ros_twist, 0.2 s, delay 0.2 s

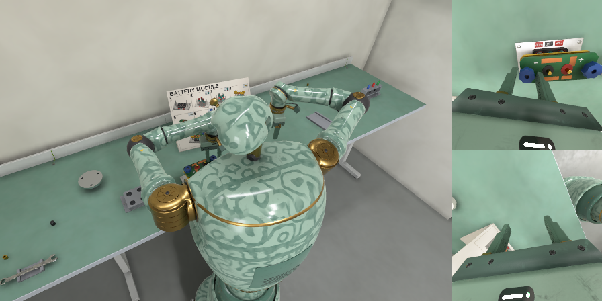R 429 -316 148, 0 0 -100, -97 25 0, 70. L 414 -10 102, 0 1 -100, 18 98 1, 39. Base. Camera -353 273 966, 65 -29 -71, -39 -92 2

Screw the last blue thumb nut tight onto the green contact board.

right_twist: {linear: {x: 0.000, y: 0.000, z: 0.000}, angular: {x: 0.00, y: 0.00, z: 0.00}}
right_gripper: {position: 0.070}
left_twist: {linear: {x: 0.001, y: 0.005, z: -0.001}, angular: {x: -0.01, y: 0.00, z: 2.10}}
left_gripper: {position: 0.039}
cmd_vel: {linear: {x: 0.000, y: 0.000}, angular: {z: 0.00}}
